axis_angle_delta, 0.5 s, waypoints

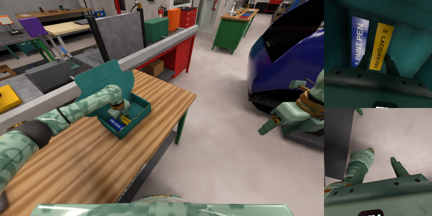R 316 -382 232, 1 -1 -100, -1 -100 1, 70. L 516 227 20, -1 -1 -100, 81 -59 0, 41. Base. Head 0 48. Camera 128 0 561, 66 0 -75, 0 -100 0

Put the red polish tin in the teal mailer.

right position: 0.0 0.0 0.0
left position: -0.1 0.1 4.7; rotation: 0.58 -0.56 -0.59 0.9
base: 0.0 0.0 0.0
